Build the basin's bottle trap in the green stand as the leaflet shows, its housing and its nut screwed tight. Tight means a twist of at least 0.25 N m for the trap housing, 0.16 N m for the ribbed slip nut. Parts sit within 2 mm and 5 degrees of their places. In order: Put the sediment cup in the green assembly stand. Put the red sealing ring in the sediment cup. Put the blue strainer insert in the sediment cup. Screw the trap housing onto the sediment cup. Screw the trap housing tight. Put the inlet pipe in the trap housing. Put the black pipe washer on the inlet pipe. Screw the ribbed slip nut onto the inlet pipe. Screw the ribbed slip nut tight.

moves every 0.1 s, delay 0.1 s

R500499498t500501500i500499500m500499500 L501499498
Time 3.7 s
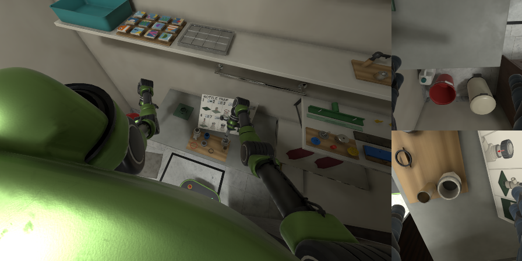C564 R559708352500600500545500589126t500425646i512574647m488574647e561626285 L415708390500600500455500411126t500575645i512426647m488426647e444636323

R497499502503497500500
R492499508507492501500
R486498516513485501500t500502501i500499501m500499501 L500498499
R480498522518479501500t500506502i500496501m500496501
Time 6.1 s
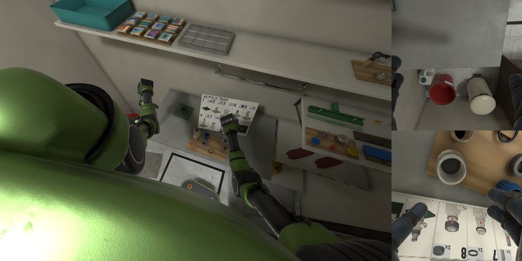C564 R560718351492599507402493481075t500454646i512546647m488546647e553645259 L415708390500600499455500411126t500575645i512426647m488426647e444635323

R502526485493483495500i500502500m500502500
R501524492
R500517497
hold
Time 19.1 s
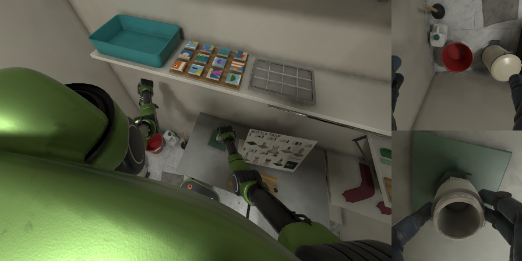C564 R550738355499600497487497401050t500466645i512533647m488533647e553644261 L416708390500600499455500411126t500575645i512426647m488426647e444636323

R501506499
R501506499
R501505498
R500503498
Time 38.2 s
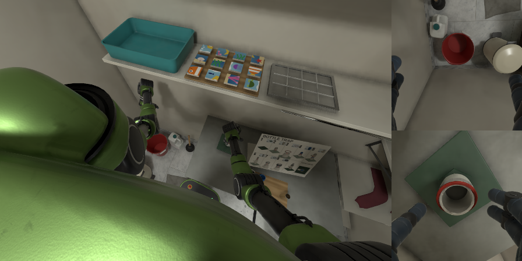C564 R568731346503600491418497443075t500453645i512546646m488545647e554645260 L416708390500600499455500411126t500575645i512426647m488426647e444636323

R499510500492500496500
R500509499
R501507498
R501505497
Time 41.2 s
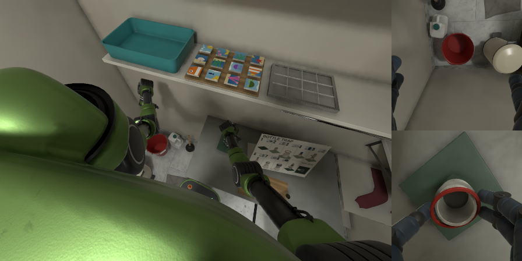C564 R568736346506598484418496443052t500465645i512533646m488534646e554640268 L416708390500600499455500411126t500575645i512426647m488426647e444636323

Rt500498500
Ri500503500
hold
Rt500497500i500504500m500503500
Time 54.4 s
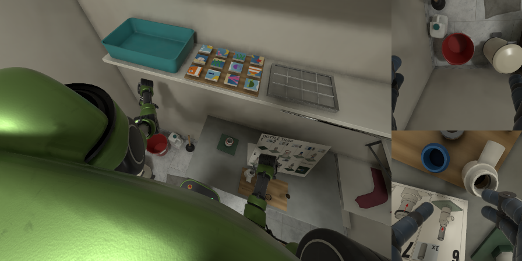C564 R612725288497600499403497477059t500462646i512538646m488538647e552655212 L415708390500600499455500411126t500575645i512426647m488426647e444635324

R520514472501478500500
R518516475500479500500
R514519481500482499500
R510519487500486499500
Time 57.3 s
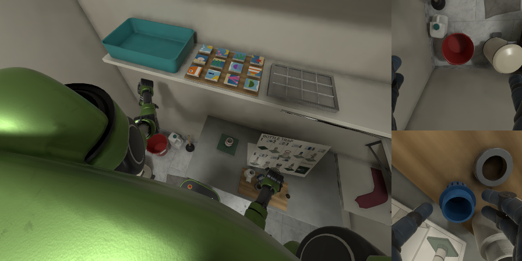C564 R619742279498600498415497447060t500461645i512538646m488538647e550655212 L416708390500600499455500411126t500575645i512426647m488426647e444635324

Rt500512500m500488500
Rt500512500i500488500m500488500
Rt500504500
Rt500504499i500498500m500497499
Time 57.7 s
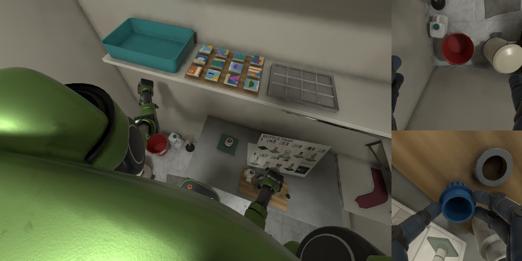C564 R619742279498600498415497447034t500474646i512525646m488525647e550655212 L415708390500600499455500411126t500575645i512426647m488426647e444635324

Rt500507498i500497499m500495499
Rt500511496i500494498m500493497
Rt500510497m500492498
Rt500510497i500493498m500490497
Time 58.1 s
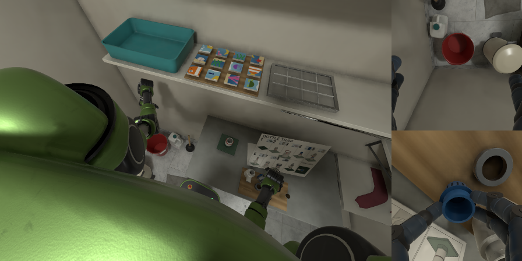C564 R619742279498600498415497447031t500477645i512524646m488525646e550655212 L415708390500600499455500411126t500575645i512426647m488426647e444635324

hold
hold
R500489499i500493498m500491498
R498476501
R495461506
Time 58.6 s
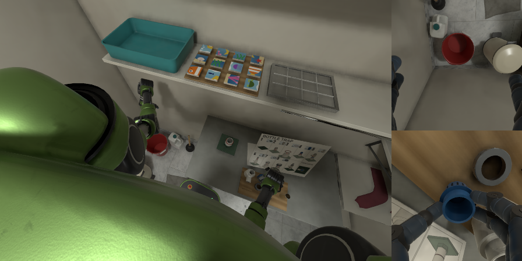C564 R619740279498600498415497447031t500477645i512524646m488525646e550655211 L415708390500600499455499411126t500575645i512426647m488426647e444635324

R490452512
R484449521
R476451530
R470459539
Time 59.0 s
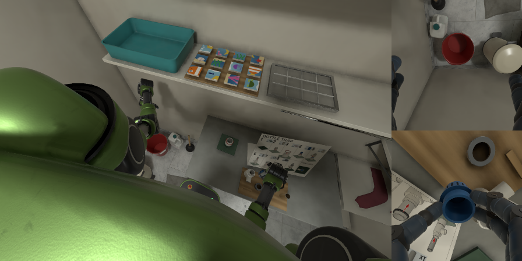C564 R614722286499600498415498447031t500477645i512524646m488525646e549654209 L416708390500600499455500411126t500575645i512426647m488426647e444635324

R466467545
R463476549
R461483550
R460490552
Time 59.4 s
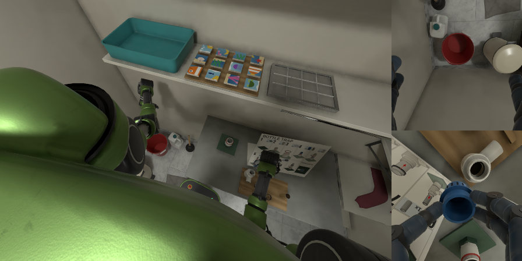C564 R604713300499600498415498447031t500477645i512524646m488525646e553655212 L416708390500600499455499411126t500575645i512426647m488426647e444635324

R460495552
R460499552
R460502552
R460505552
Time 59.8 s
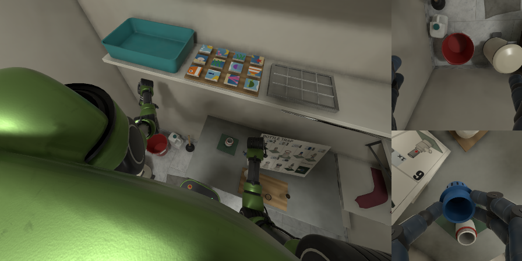C564 R588712321499600498415497447031t500477645i512524646m488525646e558655227 L415708390500600499455499411126t500575645i512426647m488426647e444635323

R460508552
R461511550
R464513546
R470514537
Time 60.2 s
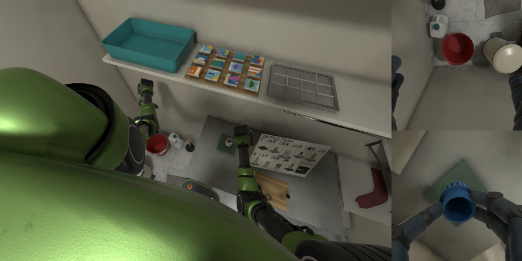C564 R576715336498600497415497447031t500477645i512524646m488525646e557652240 L416708390500600499455499411126t500575645i512426647m488426647e444635323

R478514528
R487510515
hold
hold
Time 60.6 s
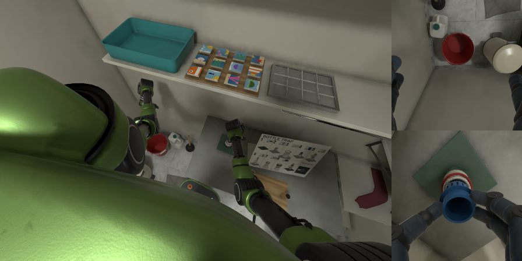C564 R569720346498600497415497447031t500477645i512524646m488525646e556648252 L416708390500600499455499411126t500575645i512426647m488426647e444636323

R501499499501500500500
hold
hold
R501501499
R501503498
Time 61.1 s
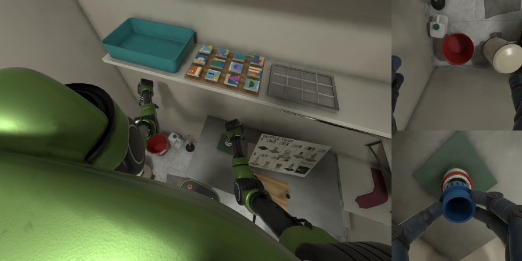C564 R569720346498600498415498447031t500477645i512524646m488525646e555648252 L416708390500600499455500411126t500575645i512426647m488426647e444636323

R501505498
R501506498
R501506498
R501506499
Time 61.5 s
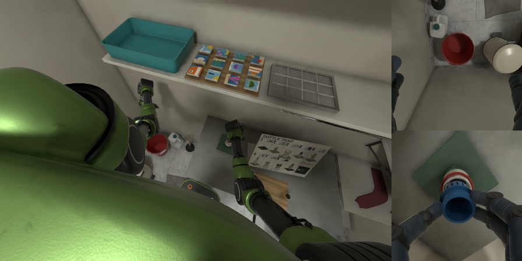C564 R569721346498600498415497447031t500477645i512524646m488525646e556648252 L416708390500600499455500411126t500575645i512426647m488426647e444636323

R500506499
R500507499
R500507498
R500506499
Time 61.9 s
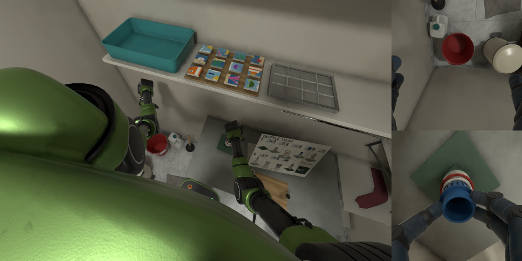C564 R569724346498600498415497447031t500477645i512524646m488525646e556648253 L416708390500600499455500411126t500575645i512426647m488426647e444636323

R501506499
R501506499
R501506499
R500506498
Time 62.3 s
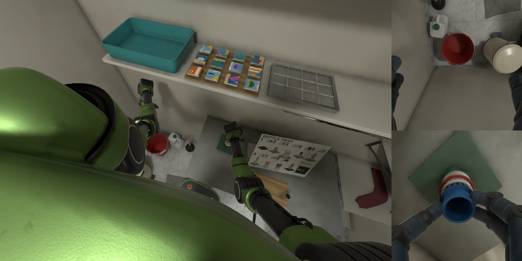C564 R569726346498600498415497447031t500477645i512524646m488525646e556648254 L416708390500600499455500411126t500575645i512426647m488426647e444636323

R500506499
R500506499
R501506499
R501507498t500508498i500492498m500490497
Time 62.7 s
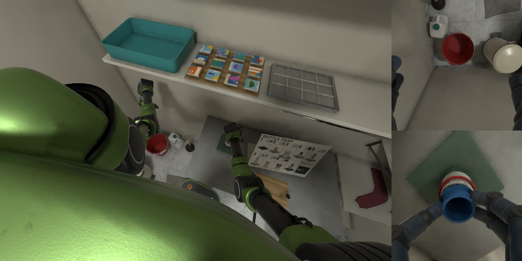C564 R569729346498600498415497447031t500477645i512524646m488525646e556647255 L416708390500600499455500411126t500575645i512426647m488426647e444636323

R501507498
R500506498
hold
hold
